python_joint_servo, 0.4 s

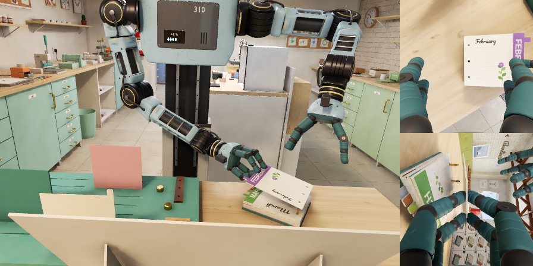R joints -3 -7 -59 67 -140 -18 135, 352 229 84, 67 74 -11, 5 10 99, 0, tips 18 -5 130, 19 6 130, -19 6 130, -19 -5 130. L joints 67 92 -91 119 -100 44 -95, 426 348 180, 36 -23 -91, -54 -84 0, 112, tips 18 66 131, 19 -66 131, -19 -66 131, -19 66 131. Torso joints 834. Base. Camera 1062 40 441, -94 2 -33, 0 100 4
right.servo_j([-0.049, -0.117, -1.028, 1.164, -2.437, -0.318, 2.353])
right.gripper.move(0.000)
right.move_thumb(0.018, -0.005, 0.130)
right.move_index(0.019, 0.006, 0.130)
right.move_middle(-0.019, 0.006, 0.130)
right.move_ring(-0.019, -0.005, 0.130)
left.servo_j([1.173, 1.605, -1.587, 2.082, -1.737, 0.769, -1.650])
left.gripper.move(0.112)
left.move_thumb(0.018, 0.066, 0.131)
left.move_index(0.019, -0.066, 0.131)
left.move_middle(-0.019, -0.066, 0.131)
left.move_ring(-0.019, 0.066, 0.131)
torso.move(0.834)
base.move(0.000, 0.000, 0.000)

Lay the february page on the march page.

right.servo_j([-0.030, -0.119, -1.052, 1.127, -2.435, -0.352, 2.380])
right.move_thumb(0.018, 0.014, 0.118)
right.move_index(0.019, -0.027, 0.106)
right.move_middle(-0.019, -0.026, 0.107)
right.move_ring(-0.019, 0.025, 0.107)
left.move_thumb(0.018, 0.066, 0.132)
